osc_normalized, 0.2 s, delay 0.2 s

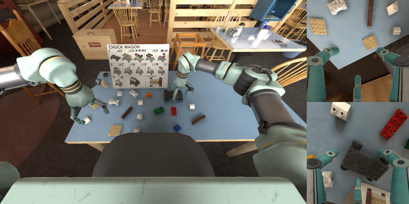R 584 -167 766, 0 0 -100, 2 100 0, 107, tips 0 -61 147, 53 31 147, -53 31 147. L 359 279 881, 0 0 -100, 0 -100 0, 102, tips 0 59 147, 51 -29 147, -51 -29 147. Base. Head 0 52. Camera 101 1 1284, 62 0 -79, 0 -100 0

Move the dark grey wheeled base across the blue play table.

[-0.005, -0.002, -0.031, 0.000, 0.000, 0.000, -0.51, 0.000, 0.000, 0.000, 0.000, 0.000, 0.000, 0.000, 0.000, 0.000, 0.000, 0.000, 0.000, 0.000, 0.000, 0.000, -0.43, 0.000, 0.000, 0.000, 0.000, 0.000, 0.000, 0.000, 0.000, 0.000, 0.000, 0.000, 0.000, 0.000, 0.000]
